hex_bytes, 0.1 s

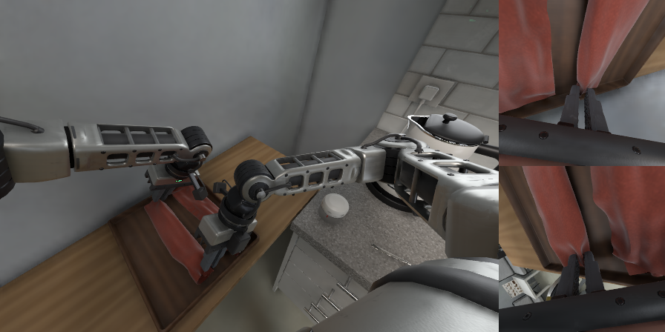R -83 418 133, -44 82 -37, 64 57 52, 10. L -244 413 298, -60 79 -8, -62 -53 -58, 9. Base. Head -22 45. Camera 449, 0 71 71, 100 0 0

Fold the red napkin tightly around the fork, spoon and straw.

8018077EB800800800E8B7FB7FF7E9800800800E94800800800800800
